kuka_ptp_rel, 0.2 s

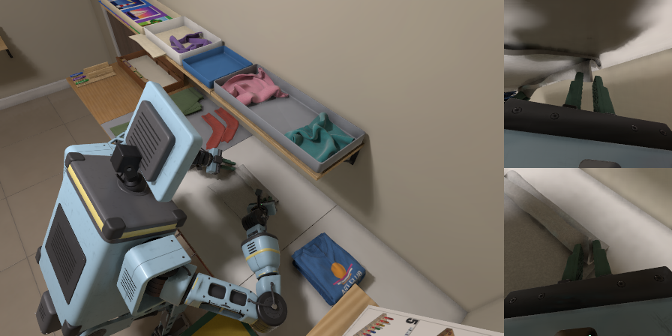R joints 98 56 -73 121 32 -46 -158, 602 -161 803, 75 42 -51, 64 -65 40, 16. L joints 100 44 -76 120 25 -55 -150, 600 88 803, 76 -42 -50, 64 66 40, 16. Torso joints 259. Base. Camera 66 -647 1831, 44 49 -75, 77 -64 3

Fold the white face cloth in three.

R: PTP_REL {A1 -0.42, A2 0.70, A3 0.33, A4 1.36, A5 -0.44, A6 -0.80, A7 1.15}
R: GRIP(20.4)
L: PTP_REL {A1 -0.31, A2 0.57, A3 0.20, A4 1.12, A5 -0.10, A6 -0.56, A7 0.68}
L: GRIP(20.4)
